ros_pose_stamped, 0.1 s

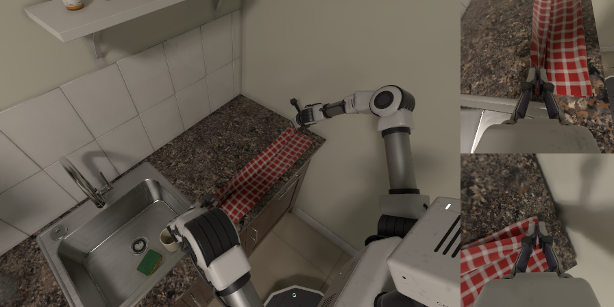R 636 -611 1000, 50 -40 -77, -36 -90 23, 3. L 620 -17 983, 21 -79 -57, -96 -7 -26, 4. Camera 232 248 1835, 46 -45 -76, -72 -69 -3
right_pose: {position: {x: 0.6359, y: -0.6106, z: 0.9997}, orientation: {x: 0.930, y: -0.140, z: 0.294, w: 0.168}}
right_gripper: {position: 0.0028}
left_pose: {position: {x: 0.6200, y: -0.0166, z: 0.9827}, orientation: {x: 0.607, y: -0.647, z: 0.406, w: 0.220}}
left_gripper: {position: 0.0042}

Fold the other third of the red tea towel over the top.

right_pose: {position: {x: 0.6149, y: -0.6099, z: 0.9842}, orientation: {x: 0.923, y: -0.149, z: 0.301, w: 0.185}}
right_gripper: {position: 0.0053}
left_pose: {position: {x: 0.6051, y: -0.0171, z: 0.9738}, orientation: {x: 0.594, y: -0.659, z: 0.409, w: 0.215}}
left_gripper: {position: 0.0070}
